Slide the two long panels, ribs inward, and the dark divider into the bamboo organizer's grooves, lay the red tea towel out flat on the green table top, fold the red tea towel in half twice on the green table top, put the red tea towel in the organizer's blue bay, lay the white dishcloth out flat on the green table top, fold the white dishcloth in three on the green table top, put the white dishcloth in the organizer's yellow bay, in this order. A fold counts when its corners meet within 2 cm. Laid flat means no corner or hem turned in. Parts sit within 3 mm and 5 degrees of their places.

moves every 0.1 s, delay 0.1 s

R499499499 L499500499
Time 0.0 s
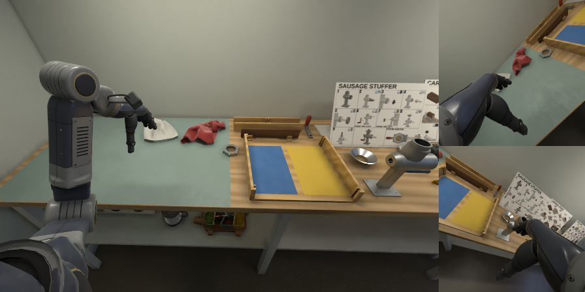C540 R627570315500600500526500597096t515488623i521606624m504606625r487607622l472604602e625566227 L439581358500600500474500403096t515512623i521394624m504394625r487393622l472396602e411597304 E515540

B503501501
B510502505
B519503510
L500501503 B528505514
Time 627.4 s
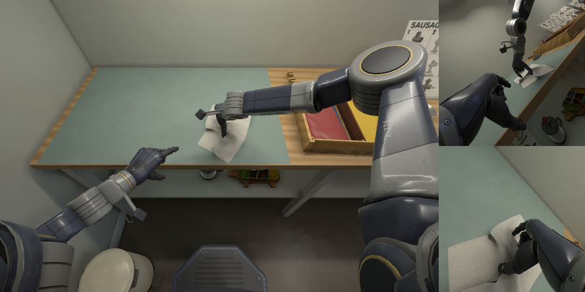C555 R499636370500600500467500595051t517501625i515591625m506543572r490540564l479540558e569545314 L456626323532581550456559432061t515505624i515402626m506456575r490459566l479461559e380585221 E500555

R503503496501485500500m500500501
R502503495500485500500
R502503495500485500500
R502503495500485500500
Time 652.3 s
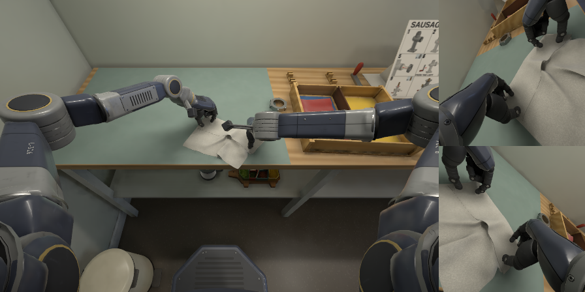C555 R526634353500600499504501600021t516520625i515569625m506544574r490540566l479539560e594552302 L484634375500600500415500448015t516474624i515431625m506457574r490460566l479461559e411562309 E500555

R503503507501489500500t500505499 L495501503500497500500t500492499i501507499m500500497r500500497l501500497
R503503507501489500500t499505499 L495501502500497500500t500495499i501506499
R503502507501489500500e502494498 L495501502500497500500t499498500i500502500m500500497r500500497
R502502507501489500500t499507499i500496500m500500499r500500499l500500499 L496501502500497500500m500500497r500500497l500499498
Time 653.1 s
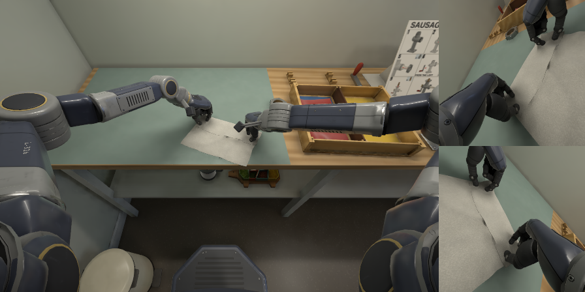C555 R527636359500600499474501597007t516531623i516561623m507544571r490540563l480539557e595548301 L480635377500600500420500440007t516468624i515435625m507457569r490459562l479460556e409561308 E500555

R499502509501495500500t499498501i499503501m500500497 L495501502500497500500
R500502509500495500500r500501498l500501499 L496501501500496500500m500500502r500501502l500501502
R500502510500496500500i500501501m499500500r500501500l499501500 L496501501500496500500t499502501i500499501
R500502510501496500500i500501501m500500502r500501501l499501501 L496501501500497501500
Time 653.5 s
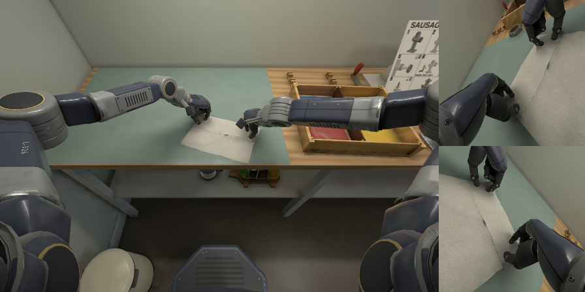C555 R526635364500600499467501594011t516528624i515564625m506544568r490541561l479540555e594547302 L478635378500600500424500435008t516468624i515434625m507457572r490460564l479461558e409560308 E500555

R500502507501497500500r500500502l500500502 L496501501500498501500m500500501r500500501
R500502504m500500503r500500502 L497501500500499500500t499501500i500501500
R500502502500499500500r500500502 L498501500500499500500
Rl500500501 Ll500500501
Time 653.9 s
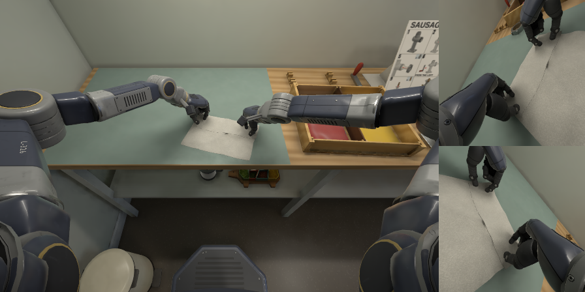C555 R526635366500600499464501593011t515528624i516564625m506544571r490541563l479540557e593547302 L478635379500600500425500434008t516469624i515434626m507457572r490460565l479461558e408560308 E500555

Rm500500501l500500501
Rm500500501r500500501 Lm500499501
Rt500500501l500500501
R500502501i500501500m500500501 L498501500
R500502502500499500500e497499502 L498501500500499500500
R500503505500497500500t500502500 L497501500500497500500
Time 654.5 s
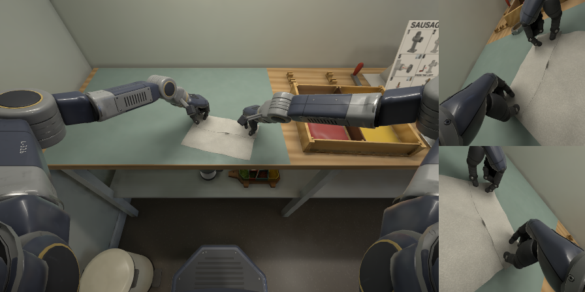C555 R526635366500600499464501593012t515527625i516565625m506544573r490541564l478540558e593546303 L477635379500600500425500434009t515469624i515434625m507456573r490460565l478461559e408559308 E500555

R499503507501496500500 L496501500500496500500
R499503509501495500500 L496501500500496500500
R499503509500495500500r500500501 L496501500500496500500
R499503509500495500500 L496501500500496501500
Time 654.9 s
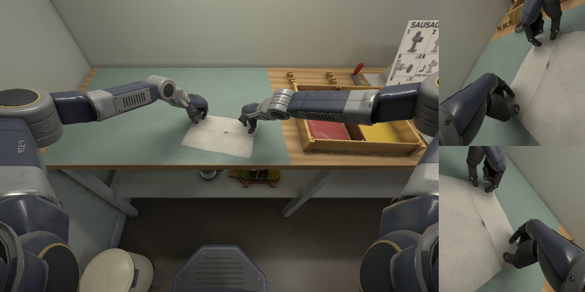C555 R525635370500600499457501590012t516527625i516565625m506544573r490541565l478540558e591546304 L476635379501600500429501429008t515469624i516434625m507456573r490460565l478461559e407558307 E500555

R499503509501495500500e496504503 L495500499500496501500
R499503510501495500500 L496500499500496500500
R498502510501494500500 L496501500500496500500
R497503509501494501500 L496501500500496500500e502495502
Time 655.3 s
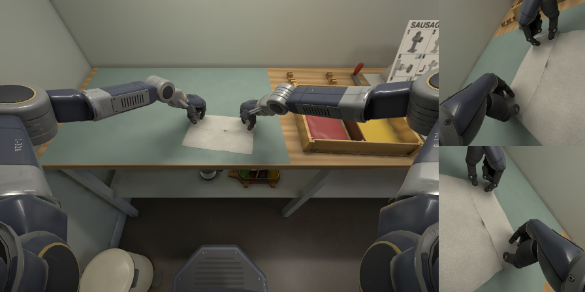C555 R524635374500600500450500587012t516527625i516565625m506544573r490541565l478540558e590548305 L474635379500600500434500425008t515469624i516434625m507456573r490460565l478461559e407556307 E500555

R498503509500494501500e497511502 L496501500500496500500
R499503509500495500500 L497500499500496500500
R499503509501495499500 L497500500500497500500
R499503506501496500500 L497501500500498500500
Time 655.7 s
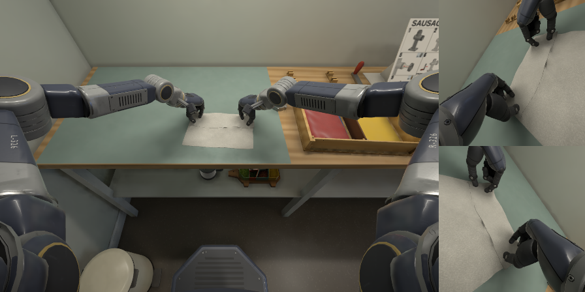C555 R524634378500600500444500583012t516527625i516565625m506544573r490541565l478540558e588551306 L473634379500600500438501422008t515469624i516434625m507456573r490460565l478461559e407552307 E500555

R499503503 L498500500500498501500
R500503501500499500500
hold
hold
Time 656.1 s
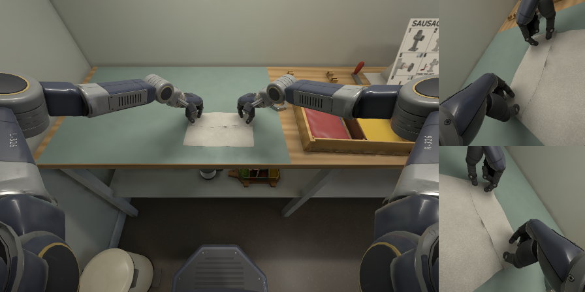C555 R523634380500600499442500581012t516527625i516565625m506544573r490541565l478540558e588552306 L473634379500600500439500420008t515469624i515434625m507456573r490460565l478461559e407551307 E500555

R501502499 L500499499
R501500499 L500497499
R501497499 L500495499
R501493499 L501492498t500506500i500497500m499500501r500500501l500500501
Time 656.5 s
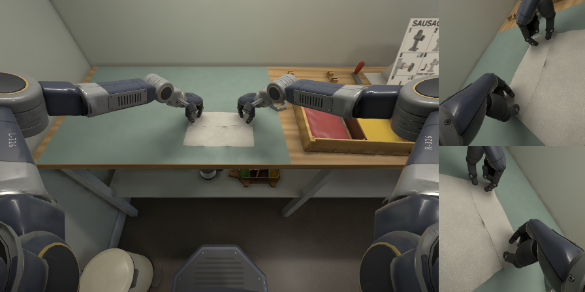C555 R524633379500600499441501581011t516528625i516565625m506544573r490541565l478540558e588552305 L473633379500600500439500421009t515469624i515434625m507456573r490460565l478461559e407550307 E500555

R500490498t499496499i499504500m500500502r500500501l500500501 L500490498t500507500i500496500
R500490497t499495500 L499489497
R503490493500502500500m500500501 L497490493500497499500e498487498
R506489489500505500500 L494490489500494499500
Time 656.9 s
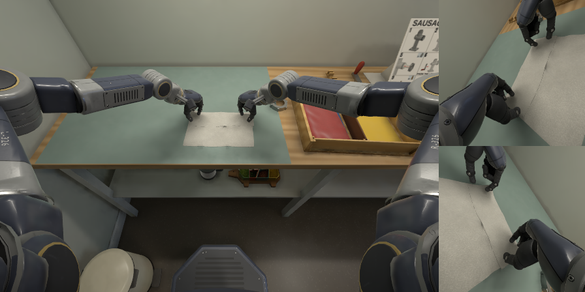C555 R525630377500600500443500582017t515524625i515569625m506544575r490541566l478540559e590550304 L472629377500600500442500419017t515476624i516431625m506456574r490460566l478461560e406547305 E500555

R508489484500507500500 L492490484500493500500i499500500
R509490481500508500500 L491491481500492501500
R509491480500508500500 L491491481500491500500
R508492482500508500500 L492492482500491500500e497482492
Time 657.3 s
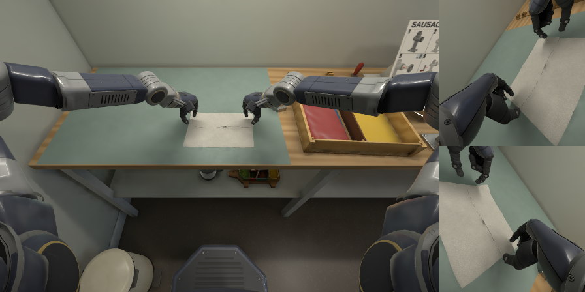C555 R528626371500600500452500588017t515524625i515569625m506544574r490541566l478540559e593539301 L468626371500600501451500413017t515476624i515431626m506456574r490460566l478461560e405535302 E500555

R507493487500506500500e501485495 L494494486500493500500
R505496492500504500500 L496497491500496500500e494500496
R502498496
L500500498
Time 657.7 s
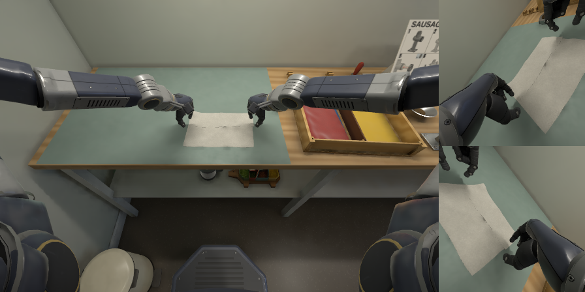C555 R530624367500600500458500591017t515524625i515569625m506544574r490541566l478540559e594534299 L466624367500600501457501410017t515476624i515431625m506456574r490460566l478461560e403532300 E500555

L500499499
hold
hold
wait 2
R499499498
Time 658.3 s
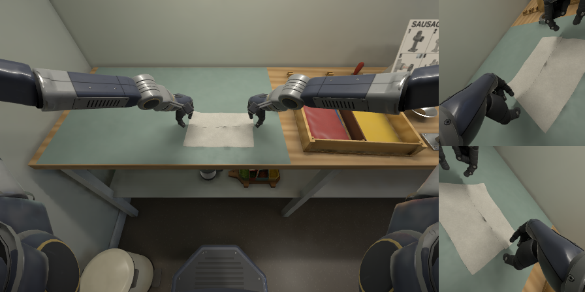C555 R530624367500600500458500591017t515524625i515569625m506544574r490541566l478540559e594534299 L466624367500600501457501410017t515476624i515431626m506456574r490460566l478461560e402532300 E500555

hold
hold
hold
R498501498 L501501498
R497503497500501500500 L502503496500499500500
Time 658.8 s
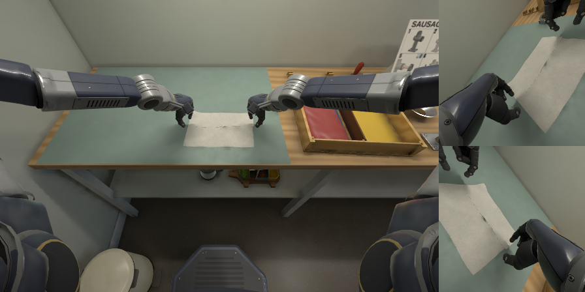C555 R529624367500600500458500591017t515524625i515569625m506544574r490541566l478540559e594534299 L466624367500600501457501410017t515476624i515431626m506456574r490460566l478461560e403532300 E500555

R495506494 L503506494500498500500
R493508492500502500500 L504507492500498500500
R492509491500502500500 L505508491500498500500
R492508490500502500500 L506508492500498500500
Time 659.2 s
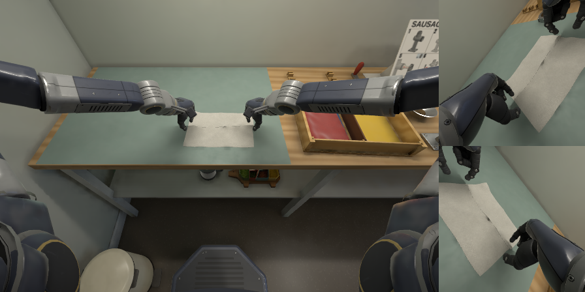C555 R527628364500600500461500592017t515524625i515569625m506544574r490541566l478540559e593536300 L468628364500600500460500408017t515476624i515431626m506456574r490460566l478461560e403534301 E500555

R492508490500502500500 L506508492500498500500e504505505
R493508492500502500500 L506508493500498500500
R495508495e496506504 L504507495
R496508497 L502506497
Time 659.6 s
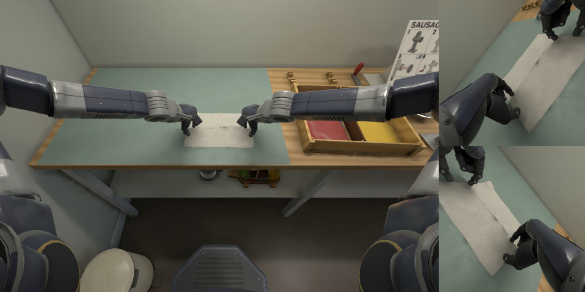C555 R524632361500600500463500593017t515524625i515569625m506544574r490541566l478540559e591539302 L470631362500600500462500407017t515476624i515431626m506456574r490460566l478461560e404537303 E500555

R498505497 L501504498
R499502497 L500503498
R500501498
R500500499
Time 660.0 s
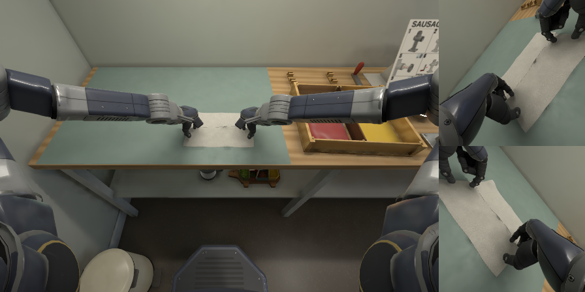C555 R523633361500600500463500593017t515524625i515569625m506544574r490541566l478540559e591540302 L470632361500600500462500407017t515476624i515431626m506456574r490460566l478461560e404538303 E500555

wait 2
R500500499 L500500499
R500501499 L500501499
R500502499 L500503498
R500504499 L500504498
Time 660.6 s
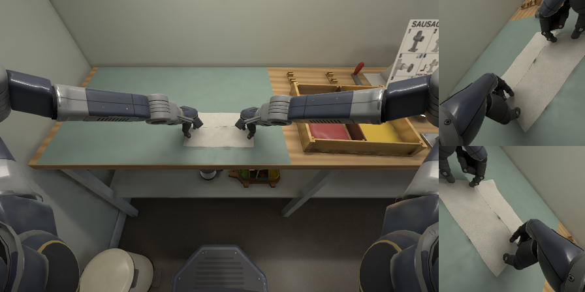C555 R523634361500600500463500593017t515524625i515569625m506544574r490541566l478540559e591541302 L470633361500600500462500407017t515476624i515431626m506456574r490460566l478461560e404539303 E500555

R500504499 L500504499
R500503499 L500503499
R500502499 L500502499
R500503499t500501500 L500502499
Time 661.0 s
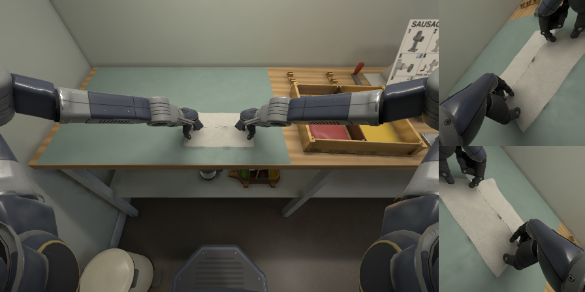C555 R523635361500600500463500593017t514524625i515569625m506544574r490541566l478540559e591542303 L471635361500600500462500407017t515476624i515431625m506456574r490460566l478461560e404540304 E500555

R500503499
Rt501501500
Lt500500501
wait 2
R501503498t502501500 L499502498
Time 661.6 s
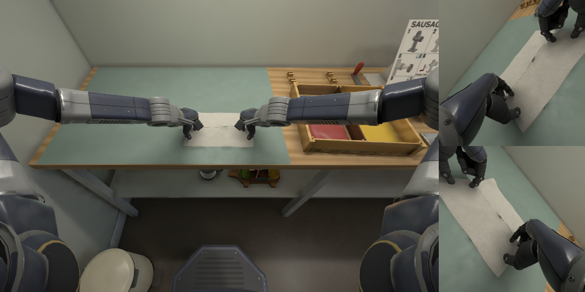C555 R523635361500600499463501593017t514524624i515569625m506544574r490541566l478540559e591542303 L471635362500600500462500407017t515476625i515431625m506456574r490460566l478461560e404541304 E500555

R501503496 L499502496
R501502494 L500502493
R500502491t502499500 L500502491
R500502488e504502498 L500503488e497501499
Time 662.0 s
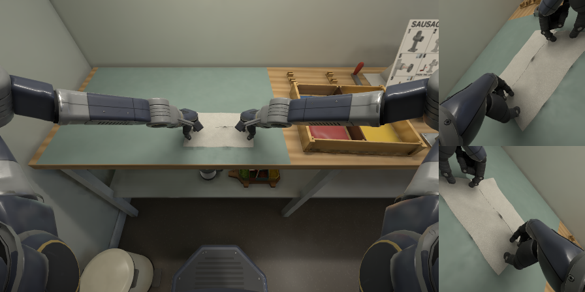C555 R523635359500600500462500593014t515527624i515569625m506544574r490541566l478540559e592542302 L470635359500600500462500407015t514474624i515430626m506456574r490460566l478461560e402541303 E500555

R501502486t502497500 L500503486t501503500
R502502485t501496501 L501503484t501504500
R501502485 L501503484
R501502485500500500500t500496501i501500500 L501503484
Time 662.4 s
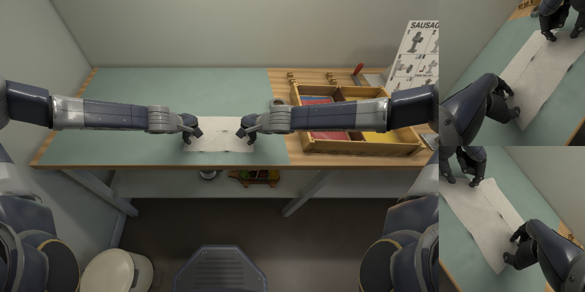C555 R524636354500600500463500593015t516526624i515569625m506544574r490541566l478540559e595544300 L471636354500600501462501407017t515475624i515430626m506456574r490460566l478461560e400542302 E500555

R501501485e504501496 L501503484t501503501
R501502486t500495501 L500503484i501501500
R501502486 L500502484499499500500i501502500e497502498
R501502485i499500500 L500502485t502504501
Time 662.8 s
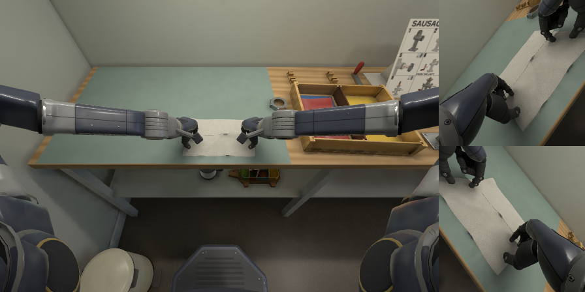C555 R524635348500600500462500593016t516526624i516569625m506544574r490541566l478540559e597543299 L471634348500600501463501407017t515475624i516430626m506456574r490460566l478461560e398542300 E500555

R501502485500499500500t499495501 L501502485
R502502485 L501502485
R502502485 L501503484t501504500i499501499
R501502484t500495501 L501503484
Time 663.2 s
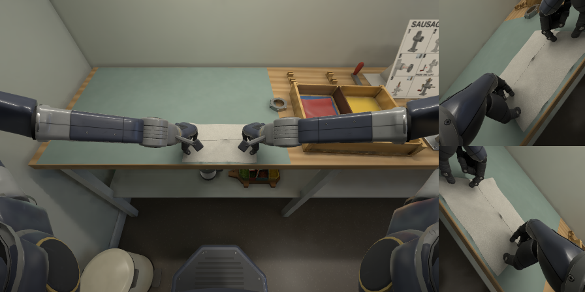C555 R524635342500600500461500592017t515525624i515570625m506544574r490541566l478540559e600545296 L471635343500600500463500407016t516475624i516431625m506456574r490460566l478461560e396544298 E500555

R501503484 L501503484e497505498
R501503485 L501503485
R501502487 L500502487500499500500i500499500
R501503490e502501499 L500502490
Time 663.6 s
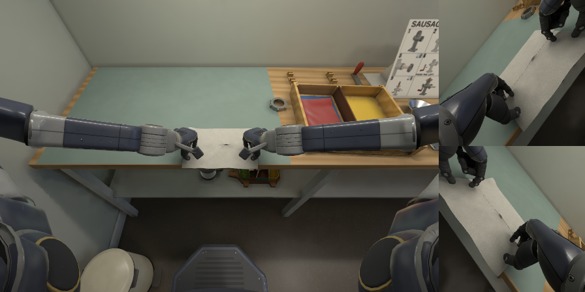C555 R525635337500600500461500592017t514524624i515570625m506544574r490541566l478540559e602546295 L471635337500600500464500407016t515475624i515432625m506456574r490460566l478461560e394545297 E500555

R501503493 L500503492t500504501
Rt502496501 Li499499501
hold
R500503497
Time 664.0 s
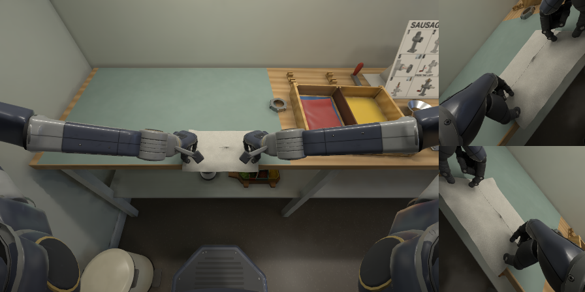C555 R525635336500600500462500592017t514525625i515570625m507544574r490541566l478540559e602546295 L471635336500600500464500407018t515476624i515431625m506456574r490460566l478461560e394547297 E500555

L499503498
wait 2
R500501498t502495501 L499501498500501500500t501504501
R500498498501500501500t502494500i500501500 L499499498501501500500i500499500
R500493497503500502500t502494500 L500495498503501499500i500499500
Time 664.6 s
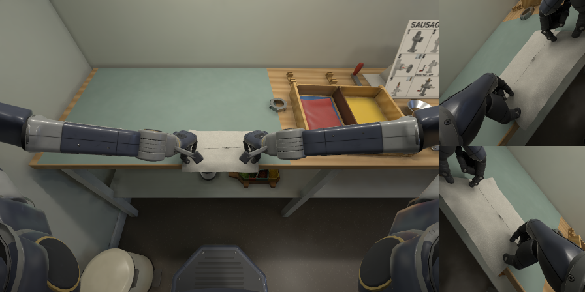C555 R525635335500600500461500592020t516521625i515570625m506544574r490541566l478540559e602546294 L471635335500600501463501407020t516478625i515430626m506456574r490460566l478461560e393546296 E500555

R500489497505500502500t501494500i500504500 L500490496504502498500t500506501i501496500
R501488496507499502500t499499500i500504500 L499487495506503497500t499503500i500496500
R502488493508498503500t499499499i500505500 L498488493508503497500t499500499i500497500e484505485
R503490490510497505500t499494499i500509500 L496490489511504495500t500506499i500491500
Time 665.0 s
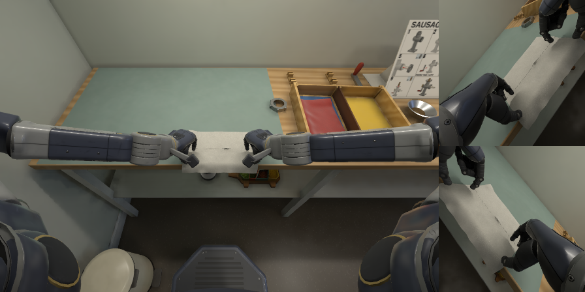C555 R525630334496599510460489591026t516518625i515574625m506544574r490541566l478540559e608548289 L471630334504599510460511409026t515482625i515426626m506456574r490460566l478461560e388547291 E500555

R503493487512496507500t499498500i500504500 L496491487513504494500t500501499i500498499
R503493486514495507500t499491500i500510500 L496492486514504493500t500509500i500491500
R503493486514495507500t500497500i500503500 L497493486514505493500t500503500i500497500
R501496486514496507500t500489500i500510500e514537454 L499495486513505493500t500511500i500489500e483535456
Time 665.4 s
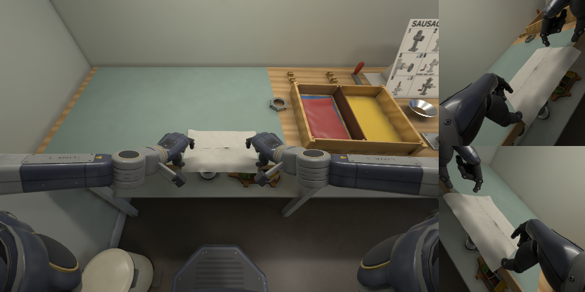C555 R526626329484595528456468584038t515510624i515584625m506544574r490541566l478540559e618562271 L470626329515594529456533416036t515488625i515418626m506456574r490460566l478461560e377561275 E500555

R498500487514496507500t500497500i500502500 L501499486513505493500t500503500i500497500
R494504487513495507500t500490500i500510500 L504503487513505492500t500510500i500491500
R492507487512495507500t500496500i500504500 L506507488513505492500t500504500i500496500
R493510490510496506500t500489500i500511500 L506511490510504494500t500511500i500489500
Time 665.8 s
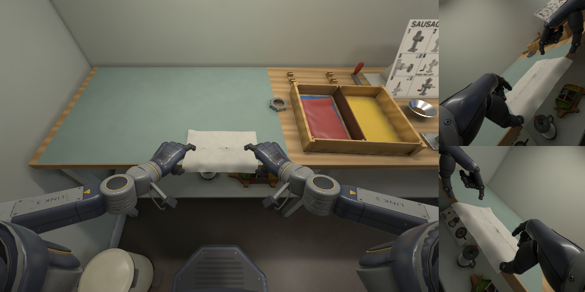C555 R523627325472585545456447573051t515502625i515592626m506544574r490541566l478540559e618583248 L472627324529584545456554428049t515497625i515409626m506456574r490460566l478461560e375582250 E500555

R495514494506497504500t500496500i500504500 L505515493506502497500t500505500i500495500e513531464
R497518498503498502500t500490499i500509499 L503518498503501499500t500511499i500490499
R498520501t500495499i500505499 L502520502t500506499i500495499
R498519502t500493499i500506499 L501519504t500507498i500493498
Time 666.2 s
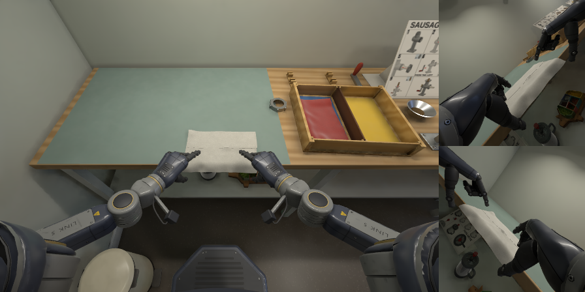C555 R521635324468581549456441568066t515492624i515602625m506544574r490541566l478540559e611596235 L473635324532581550456559433066t515508624i515398625m506456574r490460566l478461560e381594239 E500555

R499517504 L501517505t500504499
R500515506 L500514506
R501512509 L499511508t500501500
R501508510 L499507509
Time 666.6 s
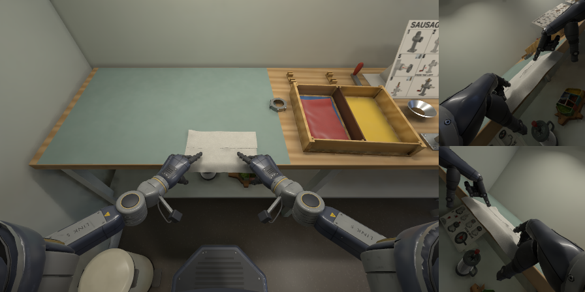C555 R521642327468581549456441568069t515488623i515603625m506544574r490541566l478540559e607601233 L473641327532581550456559432069t515512623i515399625m506456574r490460566l478461560e385600237 E500555

R500503510 L500503510
R499501509 L500501510
R500500509t500501501i500501500 L500500510t500499500i500498499
R500498508 L499499507
